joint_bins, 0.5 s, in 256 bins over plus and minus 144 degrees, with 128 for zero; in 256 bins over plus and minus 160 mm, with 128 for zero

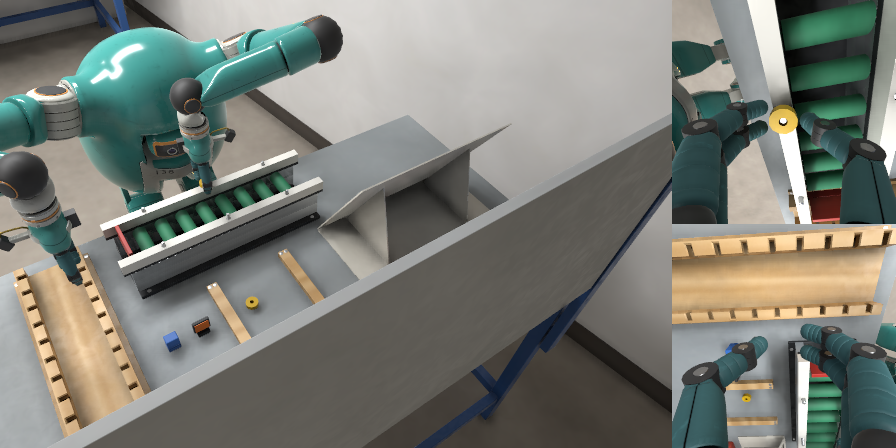R joints 127 89 -79 101 -69 101 41, 481 -320 184, 1 0 -100, -100 -2 -1, 31, tips 0 -25 145, 12 24 146, -12 24 146. L joints 144 47 -87 121 -61 77 87, 330 -1 126, -1 1 -100, 98 -22 -1, 31, tips 0 25 145, 12 -23 146, -12 -24 147. Torso joints 387. Base. Camera 1206 -263 984, -53 39 -75, 55 84 5

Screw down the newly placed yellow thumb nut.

128 128 128 128 128 128 128 64 128 128 128 128 128 128 128 128 128 136 128 118 128 133 121 178 41 128 123 128 128 132 128 128 133 128 128 128 128 128
